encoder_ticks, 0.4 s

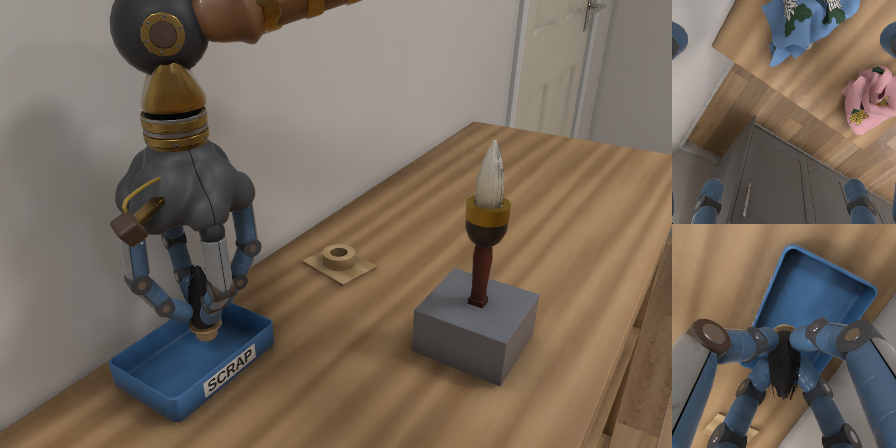R joints 9 84 -102 69 88 -76 73, 765 56 99, 0 0 -100, 98 -22 0, 23, tips 0 -20 178, 21 0 178, 0 22 178, -22 0 179. L joints 69 87 -82 94 -93 98 -66, 675 516 297, 0 0 -100, 0 -100 0, 195, tips 0 110 179, 110 0 179, 0 -110 179, -110 0 179. Torso joints 427. Camera 297 336 461, 61 -64 -46, -73 -68 -2
2156,2998,883,2833,3047,1184,2878,23,0,-20,178,21,0,178,0,22,178,-22,0,179,2833,3038,1114,3113,994,3162,1300,195,0,110,179,110,0,179,0,-110,179,-110,0,179,427

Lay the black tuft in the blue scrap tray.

2151,2979,879,2820,3033,1196,2874,8,0,-12,174,8,0,171,0,9,172,-7,-1,171,2833,3038,1114,3113,994,3162,1300,195,0,110,179,110,0,179,0,-110,179,-110,0,179,427
